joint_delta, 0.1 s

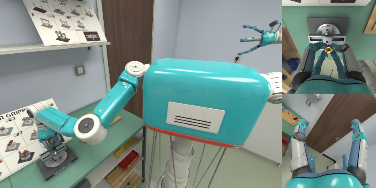R joints 43 56 20 120 -64 74 -90, 363 -235 620, 31 94 -14, 94 -33 -8, 126, tips 0 -73 123, 72 0 123, 0 72 123, -72 0 123. L joints -59 18 76 91 -120 95 -58, -250 649 129, -2 1 -100, 91 41 -1, 15, tips 0 13 124, 15 0 123, 0 -15 124, -14 0 123. Torso joints 588. Base. Camera -559 65 668, 85 28 -45, 31 -95 1

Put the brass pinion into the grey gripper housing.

L507505491465500484479485t500489495i488500494m500517491r513500493 B500500500
